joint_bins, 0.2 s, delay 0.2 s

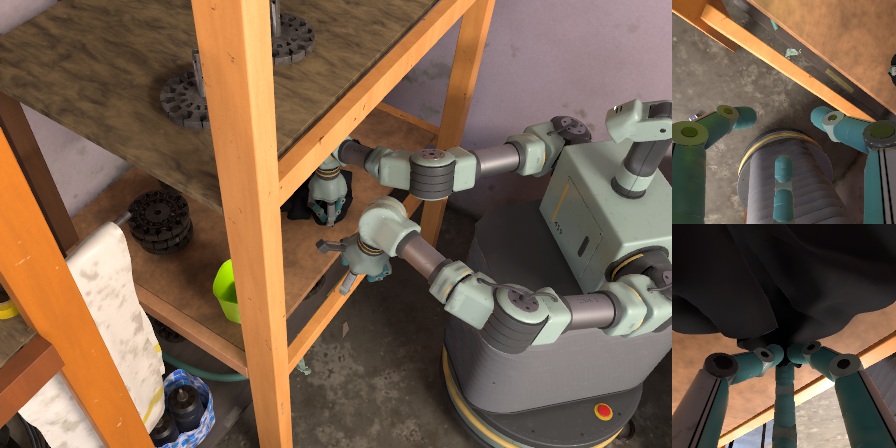R joints 100 -18 113 77 52 94 -54, 574 -304 606, 0 12 -99, -86 50 6, 5, tips 0 -9 146, 10 7 147, -8 6 148. L joints 109 12 -99 74 -98 92 -38, 578 -13 765, 12 -21 -97, 30 -93 24, 56, tips 0 36 147, 31 -18 147, -31 -18 147. Torso joints 42. Camera 817 760 1920, -15 -61 -77, -98 21 3

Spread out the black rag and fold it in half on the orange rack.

142 137 154 129 115 106 142 42 128 128 128 128 128 128 128 128 128 128 128 128 128 128 128 128 101 128 128 128 128 128 128 128 128 128 128
